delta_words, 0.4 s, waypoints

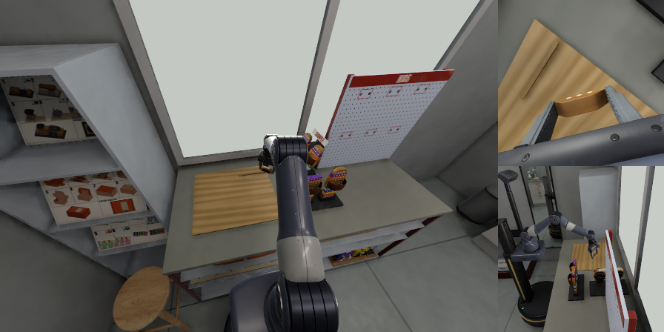R 108 692 714, -2 99 13, 90 7 -42, 71. Base. Head -12 43. Camera 843, 0 68 73, 100 0 0

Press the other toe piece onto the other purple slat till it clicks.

R right 55 up 37 near 38 tipnear 6 cw 41 tipleft 1 close 11
